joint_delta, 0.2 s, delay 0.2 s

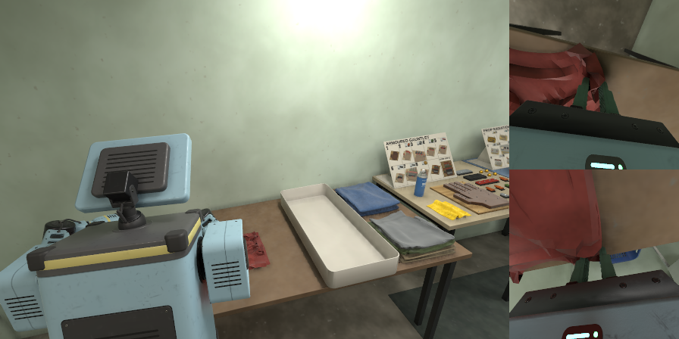R joints 95 -16 -113 78 78 -44 4, 319 242 19, -5 43 -90, -99 -10 0, 20. L joints 103 35 -113 81 89 -63 -38, 537 244 18, 0 0 -100, 100 10 0, 20. Torso joints 467. Base. Camera -515 -320 906, 92 -4 -40, -9 -99 -9

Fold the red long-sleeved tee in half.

R499501503493506499489488 L501504499509496500507489 B500500500
